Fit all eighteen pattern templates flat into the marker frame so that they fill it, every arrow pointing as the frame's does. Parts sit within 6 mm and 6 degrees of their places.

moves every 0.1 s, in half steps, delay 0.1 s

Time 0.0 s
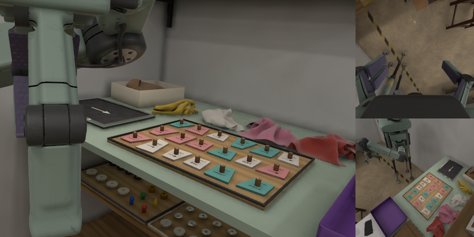C515 R483521293500600500542500409120e474500374

hold
B503502500
B510508500
B520516500
B530524501
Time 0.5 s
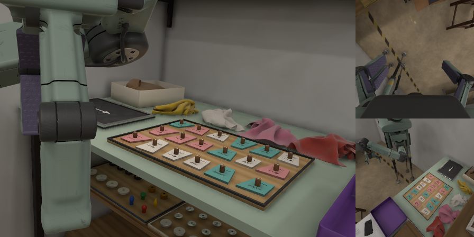C515 R485521297500600500542500409120e476500378

B538530501
B545535501
B549539501
B551540501
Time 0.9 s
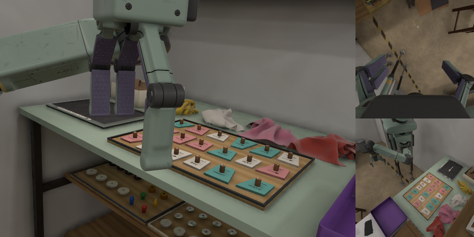C515 R495521318500600500542500409120e486500398

B551540501
B549538501
B545536501
B538531500
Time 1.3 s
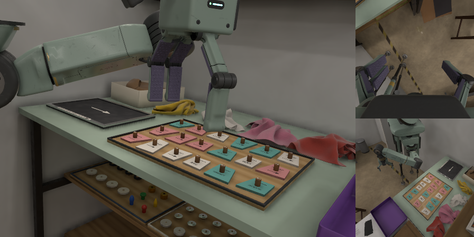C515 R508521344500600500543500410120e498500422

B531525500
B522517500
B512509501
hold
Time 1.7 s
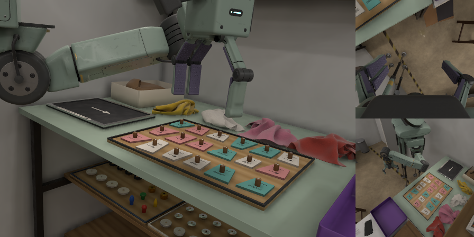C515 R513521354500600500543500410120e503500434

hold
hold
hold
hold
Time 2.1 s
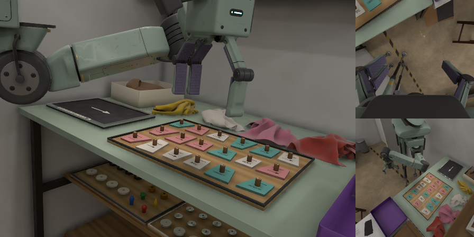C515 R513521353500600500543500410120e503500433

hold
R500502504500498500460e495494508
R501506510500494500460e490486517
R506514523500484500460e480478536
R512526539500474500460e468470555
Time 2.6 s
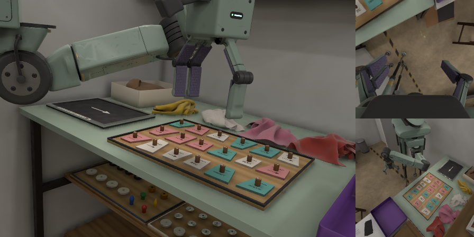C515 R513523355500600500547500412111e501498437

R520540564500458500460e458478576
R526552583500442500460e457498588
R532564598500430500460
R538574606500424500460
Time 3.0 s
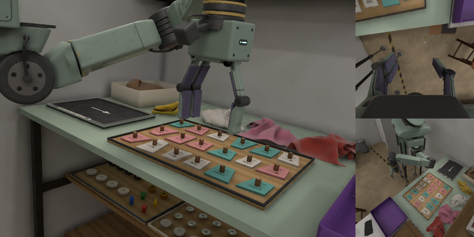C515 R518533371500600500577500436075e492496454

R538576606500424500460
R538576606500422500465
R537578608500422500500
R537576610500424500500
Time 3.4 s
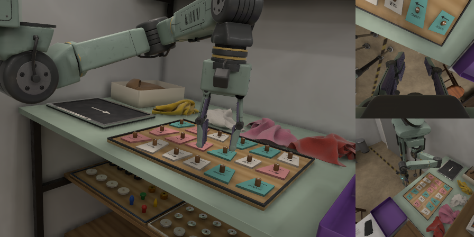C515 R526549393500600500599500486039e482503471

R536572606500426500500
R531560592500434500500
R523546567502450500500
R517534550502464498500
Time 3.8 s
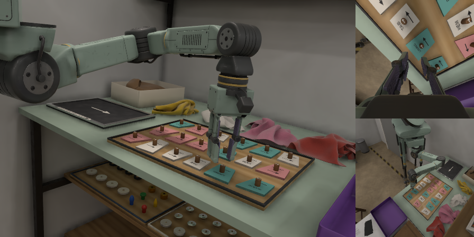C515 R533563413499600500593501536031e473508480

R509520529500480498500
R505508515500490498500
hold
hold
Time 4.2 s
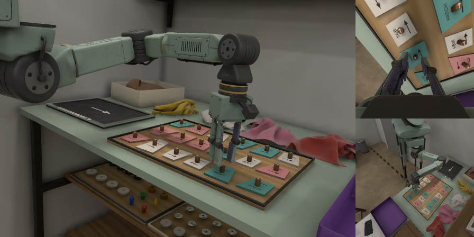C515 R534565416500600500591500542031e471509481

R500500500
hold
R500502500
R502508500
R502518500
R502522500
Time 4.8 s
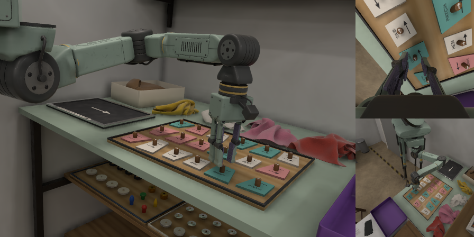C515 R534566416500600500591500542031e471510481

R502520500500500500477
R502514500
R502508500
hold
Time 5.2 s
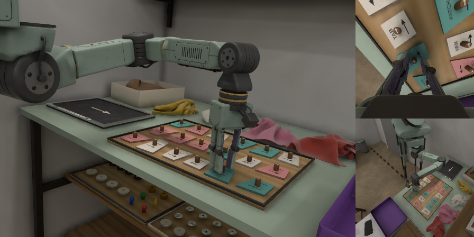C515 R534570416500600500591500542022e471511482

hold
hold
hold
R500500500500500500497
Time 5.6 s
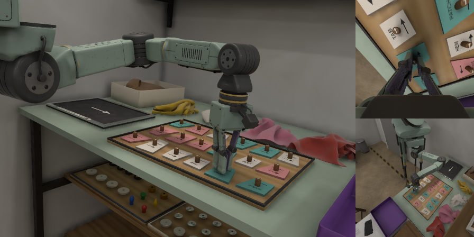C515 R534570416500600500591500542011e471511482

R500500500500500500497
R500500500500500500497
R500500500500500500497
R500500500500500500497
R500494502500500500497
R498486504500498500497
R493472509500492500497
R488464519500482500497
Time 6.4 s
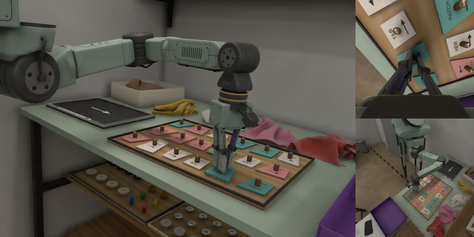C515 R534567417500600500590500544011e470510482

R478458542500466500497
R465460567500448502497
R451470592500430502497
R439484606500416500497
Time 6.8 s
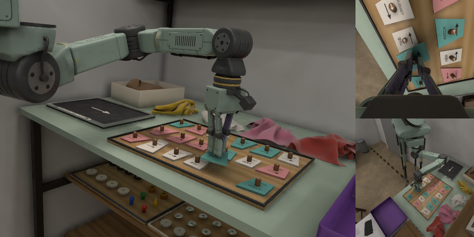C515 R529560427500600500574500567011e458504488

R432496614500408500500
R430500620500404502500e374494534
R425502623500402502500
R423504627500402502500
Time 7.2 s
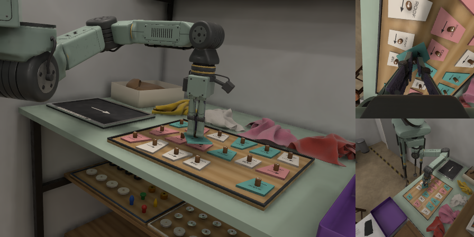C515 R515559451500600499518500598011e431503495

R423502625502404502500
R425500627502402502500
R429498626502402500500
R432496622500404500500
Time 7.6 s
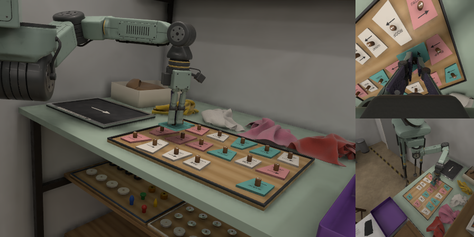C515 R499559477500600500449500586011e407500494

R434496618500406502500
R432496622502402502500
R432498622502404502500
R434502622502406500500e459498486
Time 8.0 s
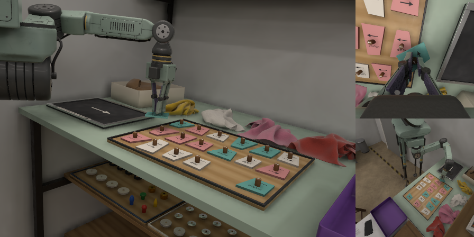C515 R484558502500600499406500534011e394497490

R436508616502410500500
R439514604502420500500
R452522580502438500500
R464528557502456500497
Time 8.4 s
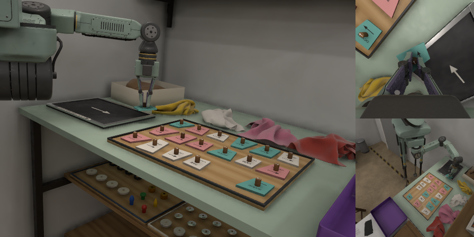C515 R471560525500600499403500474011e388498488

R481530530502474500497
R493528511502488500497
R498520502500496500497
R500514498500500500497
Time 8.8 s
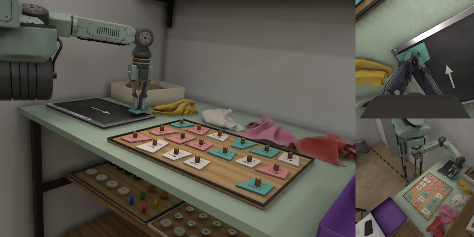C515 R468566530500600500409500458011e387500489

hold
R502504498
hold
hold
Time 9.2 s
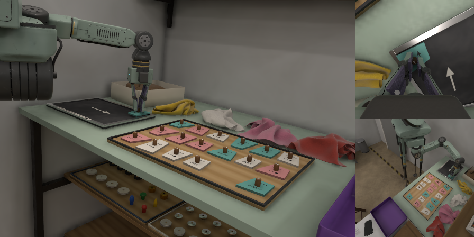C515 R468568530500600500409500458011e387501489

hold
R500500498
R500502496
R500504496
R500506498
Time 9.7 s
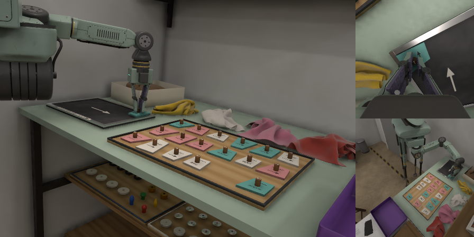C515 R468568530500600500409500458011e387501489

R500506500
R500506500500500500497
R504504500500500500497
R506502501500500500497
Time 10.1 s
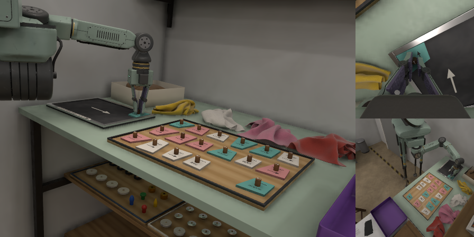C515 R468569530500600500409500458011e387501489

R506502501500500500497
R504502498500500500497
R504502498500500500497
R504502498500500500497
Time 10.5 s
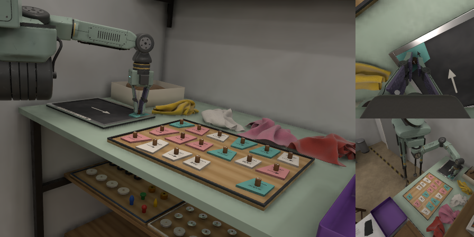C515 R468569530500600500409500458011e388501489

R504502498500500500497
R504502498500500498497
R504502498498500498497
R504502498498500498497
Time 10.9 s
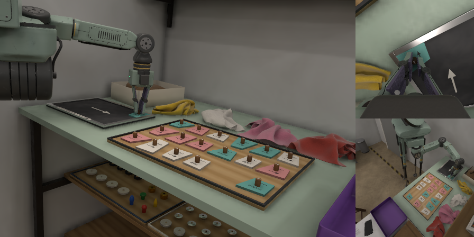C515 R468569530500600500409500458011e388502489

hold
R500500500500500500500
R500500500500500500497
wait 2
R502500500500500500521
hold
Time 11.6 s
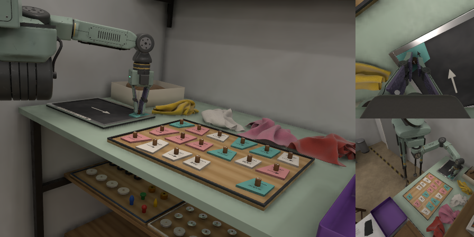C515 R468569530500600500409500458011e388501489

hold
hold
R498500500
hold
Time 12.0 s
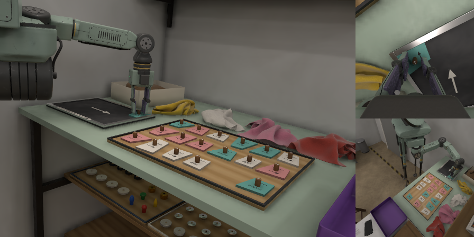C515 R468569530500600500409500458032e388501489

hold
hold
R502494498
R504486496
R513470491
